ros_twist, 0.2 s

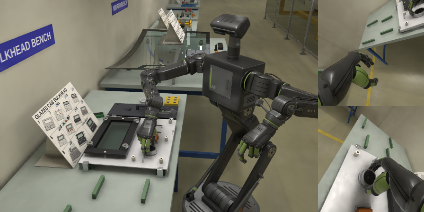R 548 18 61, 0 0 -100, 83 55 0, 54, tips 15 12 124, 24 81 125, 7 80 125, -10 43 56, -22 42 51. L 376 454 197, 0 0 -100, -98 18 0, 44, tips 15 -17 124, 23 -76 126, 6 -76 125, -10 -40 66, -22 -39 59. Base. Camera 1151 1029 846, -49 -76 -43, -83 55 -1

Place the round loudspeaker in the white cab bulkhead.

right_twist: {linear: {x: 0.000, y: 0.000, z: 0.000}, angular: {x: 0.00, y: 0.00, z: 0.00}}
right_gripper: {position: 0.067}
right_thumb: {thumb_x: -0.001, thumb_y: -0.044, thumb_z: 0.000}
right_index: {index_x: 0.001, index_y: 0.047, index_z: 0.000}
right_middle: {middle_x: 0.000, middle_y: 0.047, middle_z: 0.000}
right_ring: {ring_x: 0.000, ring_y: -0.003, ring_z: 0.005}
right_little: {little_x: 0.000, little_y: 0.000, little_z: 0.000}
left_twist: {linear: {x: 0.000, y: 0.000, z: 0.000}, angular: {x: 0.00, y: 0.00, z: 0.00}}
left_gripper: {position: 0.044}
left_thumb: {thumb_x: 0.000, thumb_y: 0.000, thumb_z: 0.000}
left_index: {index_x: 0.000, index_y: 0.000, index_z: 0.000}
left_middle: {middle_x: 0.000, middle_y: 0.000, middle_z: 0.000}
left_ring: {ring_x: 0.000, ring_y: 0.000, ring_z: 0.000}
left_little: {little_x: 0.000, little_y: 0.000, little_z: 0.000}
cmd_vel: {linear: {x: 0.000, y: 0.000}, angular: {z: 0.00}}
